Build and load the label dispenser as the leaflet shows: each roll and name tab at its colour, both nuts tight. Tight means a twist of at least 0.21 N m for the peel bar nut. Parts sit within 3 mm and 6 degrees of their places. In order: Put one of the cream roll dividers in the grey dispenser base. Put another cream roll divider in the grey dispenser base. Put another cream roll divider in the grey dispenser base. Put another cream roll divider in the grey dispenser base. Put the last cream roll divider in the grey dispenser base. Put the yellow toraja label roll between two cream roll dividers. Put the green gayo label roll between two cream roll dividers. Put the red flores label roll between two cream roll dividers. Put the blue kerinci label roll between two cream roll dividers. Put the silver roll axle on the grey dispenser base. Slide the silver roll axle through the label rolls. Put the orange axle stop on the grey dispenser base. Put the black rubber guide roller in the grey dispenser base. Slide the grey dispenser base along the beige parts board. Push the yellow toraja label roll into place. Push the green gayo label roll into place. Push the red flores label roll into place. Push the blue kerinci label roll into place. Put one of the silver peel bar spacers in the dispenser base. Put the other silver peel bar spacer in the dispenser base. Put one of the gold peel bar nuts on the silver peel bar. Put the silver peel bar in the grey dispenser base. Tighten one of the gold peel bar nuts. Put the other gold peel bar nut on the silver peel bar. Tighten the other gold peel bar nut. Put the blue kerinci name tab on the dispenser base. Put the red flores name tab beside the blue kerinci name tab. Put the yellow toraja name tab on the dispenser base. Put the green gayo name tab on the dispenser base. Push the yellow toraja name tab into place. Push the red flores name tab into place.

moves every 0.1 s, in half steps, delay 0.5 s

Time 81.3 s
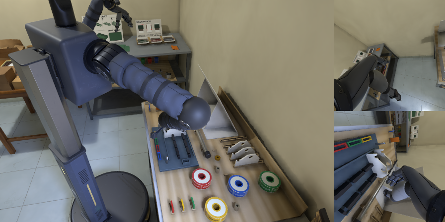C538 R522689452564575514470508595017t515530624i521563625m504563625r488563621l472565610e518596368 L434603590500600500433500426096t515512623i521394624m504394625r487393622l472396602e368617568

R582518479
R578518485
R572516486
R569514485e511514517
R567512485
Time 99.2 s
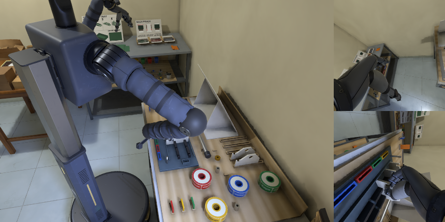C538 R504706452568573511473511596010t514533625i520559625m504559625r489556621l472558610e519614379 L434603590500600500433500426096t515512623i521394624m504394625r487393622l472396602e369617568

hold
R495492498
R488484496
R478470494
R475460491
R490450487
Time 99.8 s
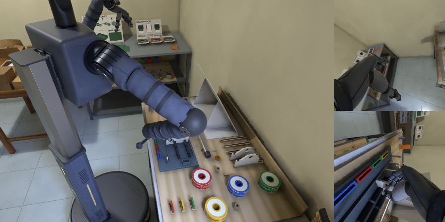C538 R504706452568573511473511596016t515531624i521562625m504562625r488563621l472565610e519614379 L434603590500600500433500426096t515512623i521394624m504394625r487393622l472396602e369617568

R513446484501500502500
R542456481
R564472476501500502500
R576484473501498502500
R582492473502498504500
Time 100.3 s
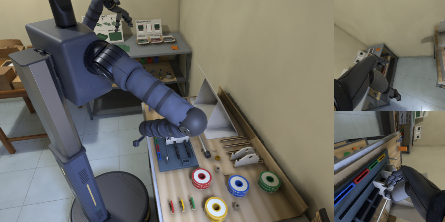C538 R500700451568573511473511596017t515531624i521562625m504562625r488563621l472565610e519612377 L434603590500600500433500426096t515512623i521394624m504394625r487393622l472396602e369617568

R584496474502498504500
R588496477
R589496479501498502500
R589498479502498504500
R589504474
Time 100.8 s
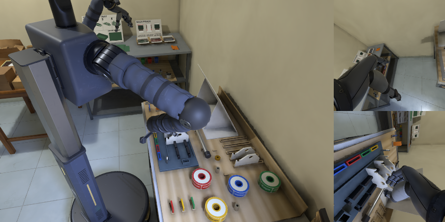C538 R512690445566574512472510596017t515531624i521562625m504562625r488563621l472565610e518595368 L434603590500600500433500426096t515512623i521394624m504394625r487393622l472396602e369617568

R592510471
R589514470
R585516470
R583518470
R583520470
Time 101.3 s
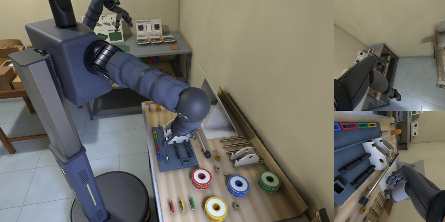C538 R535689439564576514470508595017t515531624i521562625m504562625r488563621l472565610e516585363 L434603590500600500433500426096t515512623i521394624m504394625r487393622l472396602e369617568

R583518470
R581514471
R562510477
R539508484
R518504491
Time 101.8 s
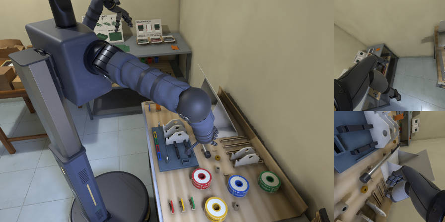C538 R559693431564576514470508595017t515531624i521562625m504562625r488563621l472565610e517586365 L434603590500600500433500426096t515512623i521394624m504394625r487393622l472396602e369617568

hold
hold
hold
hold
R504504500
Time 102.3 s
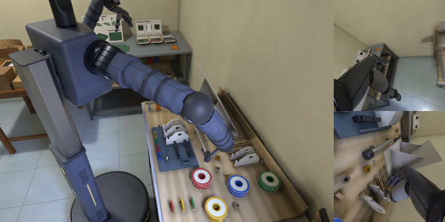C538 R577697425564576514470508595017t515531624i521562625m504562625r488563621l472565610e520592369 L434603590500600500433500426096t515512623i521394624m504394625r487393622l472396602e369617568

R510510503
R518518506
R523524508
R523530510e518524534
R523532508
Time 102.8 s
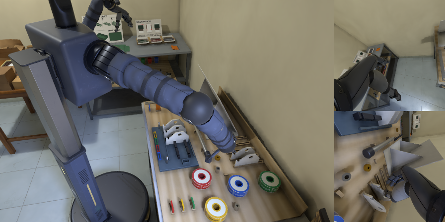C538 R578697424564576514470508595017t515531624i521562625m504562625r488563621l472565610e520592369 L434603590500600500433500426096t515512623i521394624m504394625r487393622l472396602e369617568

R527526508
R521528504e513524538
R518522501
R513512501500498500500
R506508498
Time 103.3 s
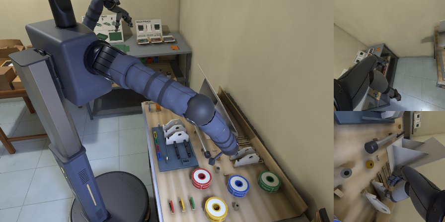C538 R583703426564576514470507595017t515531624i521562625m504562625r488563621l472565610e522597374 L434603590500600500433500426096t515512623i521394624m504394625r487393622l472396602e369617568

hold
hold
hold
Rt500504500i500496500m500495500r500495500l500494500
hold
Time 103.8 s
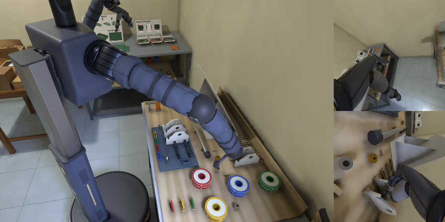C538 R588709427563576515469507595017t515531624i521562625m504562625r488563621l472565610e525603383 L434603590500600500433500426096t515512623i521394624m504394625r487393622l472396602e368617568

Ri500495500m500495500r500495500l500493499
Rt500503501i500495500m500495500r500495500l500493499
Rt500503501i500495500m500495500r500495500l500494500
Rt500504500i500495500m500495500r500495500
Rt500502500i500499500m500499500r500494500l501496500
Rt501514495i499493497m501498498
Rt503527488i499487493m501495496l500498500
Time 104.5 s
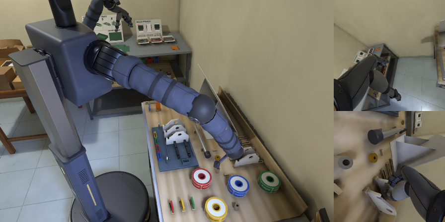C538 R588709427563576514469507595009t515534624i521558625m504557625r488559621l472559609e526603383 L434603590500600500433500426096t515512623i521394624m504394625r487393622l472396602e368617568

Rt505534482i499482491m501491495r500495498
Rt504532484r501494497
Ri499481491
hold
hold
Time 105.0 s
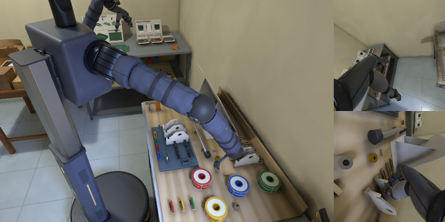C538 R588709427563576514469507595002t515536625i521555626m504553625r488551622l473552609e526603383 L434603590500600500433500426096t515512623i521394624m504394625r487393622l472396602e368617568

R498492501
R497482499
R492470497
R481462497
R465452495
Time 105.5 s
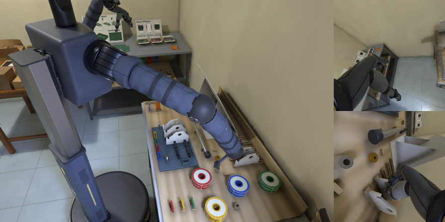C538 R588709427563576515469507595000t516539624i523555625m505553624r488550622l472551609e526603383 L434603590500600500433500426096t515512623i521394624m504394625r487393622l472396602e368617568

R453448496
R436460496
R420476500500500500500
R413490503
R412496506
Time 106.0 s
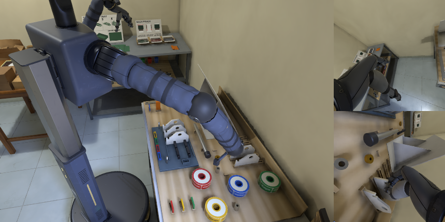C538 R586703427563576514469508595000t517539624i524554625m505552624r488550621l472551609e525598379 L434603590500600500433500426096t515512623i521394624m504394625r487393622l472396602e368617568

R412498508
R409498509
R407496510
R409496511t501531484i496481491
R411498515
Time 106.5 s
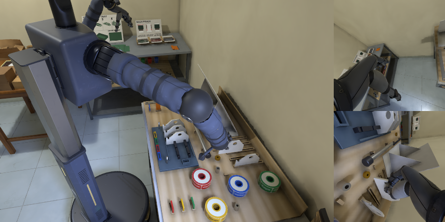C538 R568694426563576514470508595000t517539624i524554625m505552624r488550621l472551609e518588366 L434603590500600500433500426096t515512623i521394624m504394625r487393622l472396602e368617568

R412502519
R414504522
R416508526
R418508527
R421506528
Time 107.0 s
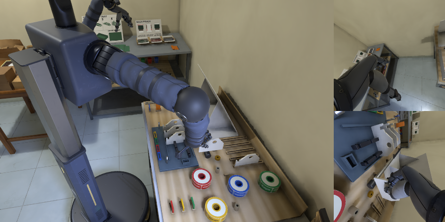C538 R544694429563576514470508595000t517539624i523555625m505552624r488550621l472551609e515584362 L434603590500600500433500426096t515512623i521394624m504394625r487393622l472396602e369617568

R428508525
R441510520e516536528
R464512513
R484508509
R494506502t500530485i499479490m500493497
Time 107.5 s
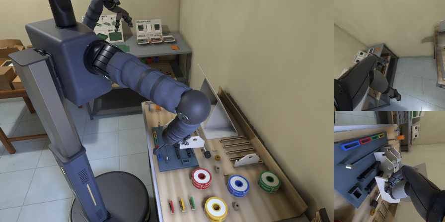C538 R521695435563576514470508595000t517539624i520555625m505552624r488548621l472551609e517588365 L434603590500600500433500426096t515512623i521394624m504394625r487393622l472396602e368617568

hold
R500500500
hold
hold
R500500500498498501500
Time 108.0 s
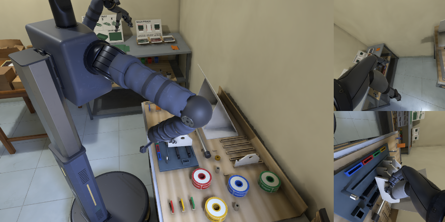C538 R508697439563576514470508595000t517540624i520555625m505552624r488548621l472551609e520596370 L434603590500600500433500426096t515512623i521394624m504394625r487393622l472396602e369617568

R500502500498496501500
R502502499496494500500
R501502497494492500500
R499500498494490500500
R500500500496490500500
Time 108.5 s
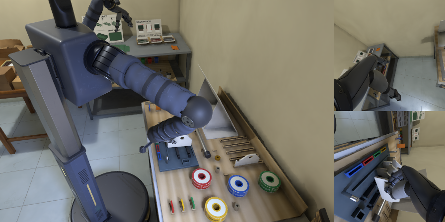C538 R508698439563576514469508595000t517539624i522555625m504552625r488549621l472551609e520597371 L434603590500600500433500426096t515512623i521394624m504394625r487393622l472396602e369617568

R500500500496492500500
R500502500496496502500t499530485
R500502500498498501500
hold
hold
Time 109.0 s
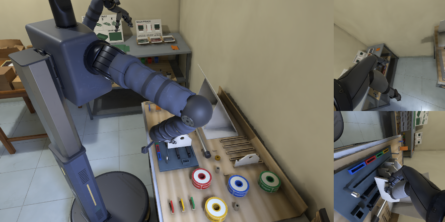C538 R508698439562577515463512592000t517539624i522555625m504552625r488549621l472551609e520595370 L434603590500600500433500426096t515512623i521394624m504394625r487393622l472396602e369617568

R498498501
hold
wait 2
R500502500502502499500
R501502502506504498500
R499502503506504498500
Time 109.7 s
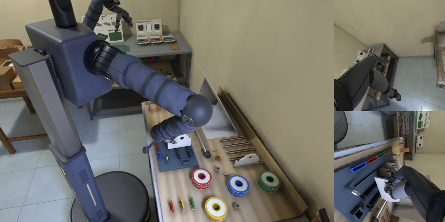C538 R508699439561578515460514590000t516539624i522555625m504552625r488549621l472551609e520595370 L434603590500600500433500426096t515512623i521394624m504394625r487393622l472396602e369617568

R498502501506504498500
R498502501
Rt498530485i497479490
hold
hold
hold
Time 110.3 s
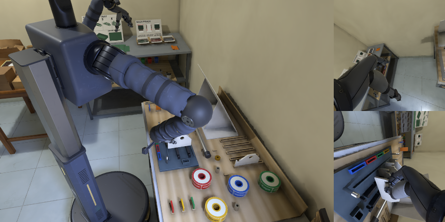C538 R508699440563576516462511592000t516539624i522555625m504552625r488549621l472551609e520596370 L434603590500600500433500426096t515512623i521394624m504394625r487393622l472396602e369617568

hold
R500500500
R499502498
hold
hold
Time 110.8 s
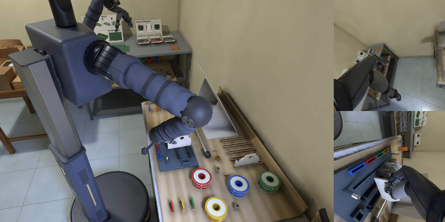C538 R508699440563576517463511592000t516539624i523555625m504552625r488550621l472551609e520597371 L434603590500600500433500426096t515512623i521394624m504394625r487393622l472396602e369617568

hold
R500500500
R500502500t498530485i497479490r501494497
hold
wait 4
R500502500
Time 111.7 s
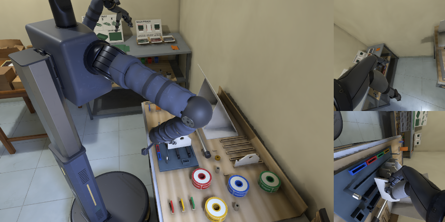C538 R508700439563576517463511592000t515539624i521555625m504552625r488549621l472551609e520597371 L434603590500600500433500426096t515512623i521394624m504394625r487393622l472396602e369617568

hold
hold
R499500498
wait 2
R500500500
hold
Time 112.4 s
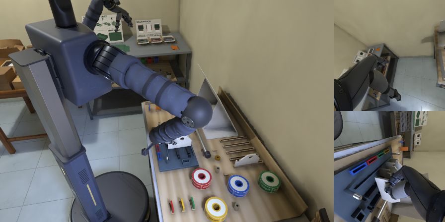C538 R508700439563576517463511592000t515539624i520555625m504552625r488549621l472551609e520597371 L434603590500600500433500426096t515512623i521394624m504394625r487393622l472396602e369617568

hold
R500500500
R500502500498498501500
hold
R498502501
R498502501499500503500
hold
R501500502498498501500
R501504502
R500506500500500500500
R500506500
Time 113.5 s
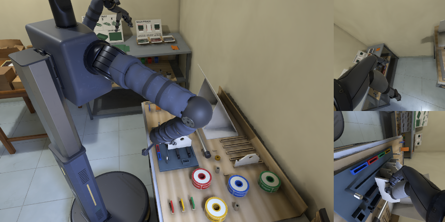C538 R508701439563576517462511592000t515539624i520555625m504552625r488549621l472551609e520598371 L434603590500600500433500426096t515512623i521394624m504394625r487393622l472396602e369617568

R500506500
R500506500
R500508500
R500508500
R500508500t498529485i500478489r501496498
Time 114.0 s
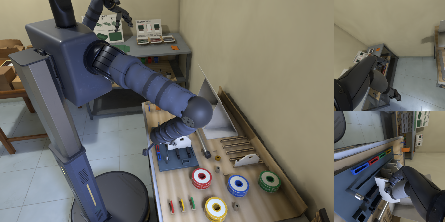C538 R508702439562577516461512591000t515539624i520555625m504552625r488549621l472551609e521598372 L434603590500600500433500426096t515512623i521394624m504394625r487393622l472396602e369617568

R500506500
R500506500
R500506500
R500506500
R500506500
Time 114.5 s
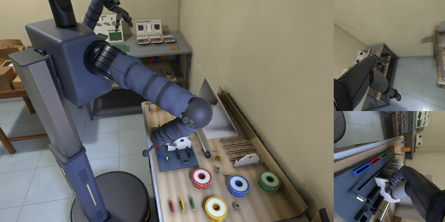C538 R508704440562577516461512591000t515539624i520555625m504552625r488549621l472551609e521599373 L434603590500600500433500426096t515512623i521394624m504394625r487393622l472396602e369617568

R500508500
R500500500
hold
R502500499
hold
